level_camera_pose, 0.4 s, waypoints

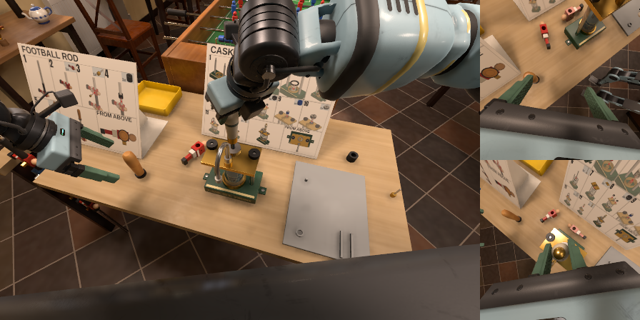R -22 304 337, -26 89 38, 83 0 56, 30. L -300 393 286, 45 86 21, 43 0 -90, 100. Base. Camera 580, 0 81 59, 100 0 0
R495576334474589538583500556030 L425598322545586521543500410100 B500500500

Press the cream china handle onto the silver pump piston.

R495574334474589538583500556021 L425598321546587521542499409100
